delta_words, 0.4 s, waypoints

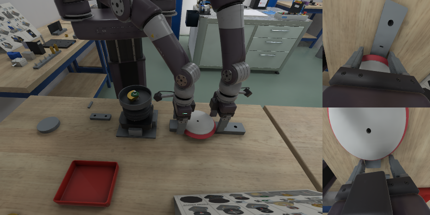R 78 459 399, -2 100 1, 10 1 -99, 71. L 238 457 412, 1 100 -1, 7 -1 -100, 71. Base. Camera 499, 1 68 73, 100 -2 0

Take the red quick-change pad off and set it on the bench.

R right 6 up 3 away 2 tipright 1 close 1 L left 3 away 2 tipleft 1 close 1 B500500500
